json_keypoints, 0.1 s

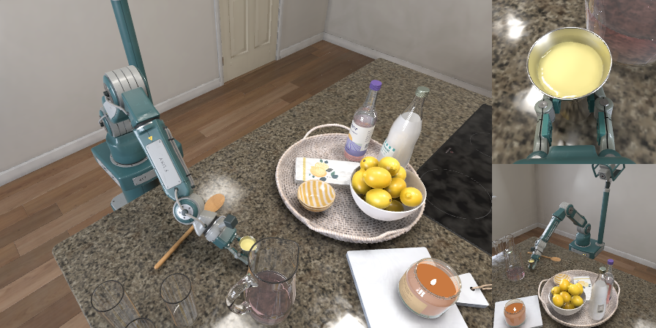R 733 -27 34, 85 27 -45, 30 -95 0, 21. Base. Camera 1030 -324 776, -52 50 -70, 70 71 -1
{"arm": {"points": [630.4, -58.7, 88.4, 726.4, -7.1, 34.2, 738.6, -46.0, 34.1]}, "base": [0.0, 0.0, 0.000]}

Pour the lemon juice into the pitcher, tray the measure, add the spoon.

{"arm": {"points": [630.1, -58.4, 88.3, 727.0, -9.6, 34.2, 737.5, -43.0, 34.1]}, "base": [0.0, -0.1, 0.000]}
